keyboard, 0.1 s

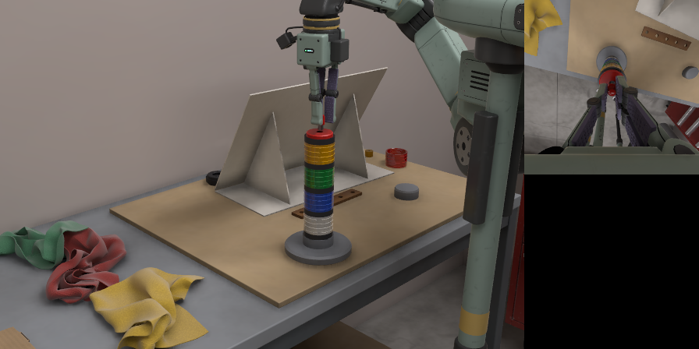R 100 325 1179, 0 100 0, 54 0 84, 13. Base. Camera 613, -1 35 94, 100 2 0

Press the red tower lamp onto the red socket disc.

> x6
